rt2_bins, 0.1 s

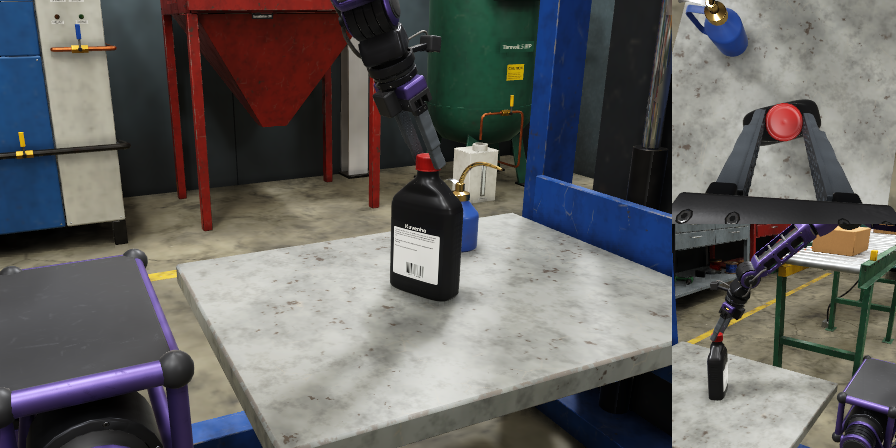R 745 150 226, 45 6 -89, 12 -99 0, 38. Camera 223 -686 432, 38 87 -31, 92 -40 -1

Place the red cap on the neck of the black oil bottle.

0 128 128 128 127 128 100 252
